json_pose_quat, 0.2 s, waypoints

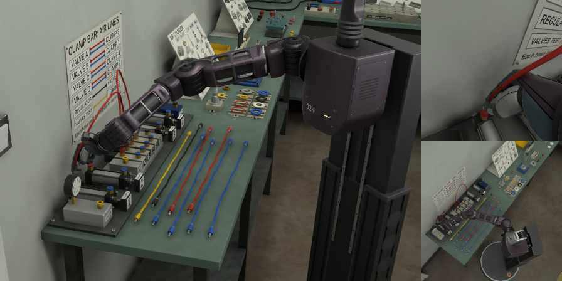R 657 -396 110, 51 -5 -86, -8 -100 1, 0, tips 14 32 104, 14 47 105, 6 37 57, -8 34 50, -17 33 46. Base. Camera 1131 990 924, -50 -74 -45, -84 55 3
{"arm": {"position": [0.657, -0.396, 0.110], "rotation": [0.014, 0.964, -0.037, 0.265], "gripper": 0.000, "thumb": [0.014, 0.032, 0.104], "index": [0.014, 0.047, 0.105], "middle": [0.006, 0.037, 0.057], "ring": [-0.008, 0.034, 0.050], "little": [-0.017, 0.033, 0.046]}, "base": [0.000, 0.000, 0.000]}

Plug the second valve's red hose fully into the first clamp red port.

{"arm": {"position": [0.655, -0.397, 0.095], "rotation": [0.013, 0.965, -0.036, 0.260], "gripper": 0.001, "thumb": [0.015, 0.051, 0.095], "index": [0.017, 0.028, 0.096], "middle": [0.006, 0.037, 0.054], "ring": [-0.008, 0.034, 0.048], "little": [-0.017, 0.033, 0.045]}, "base": [0.000, 0.000, -0.001]}
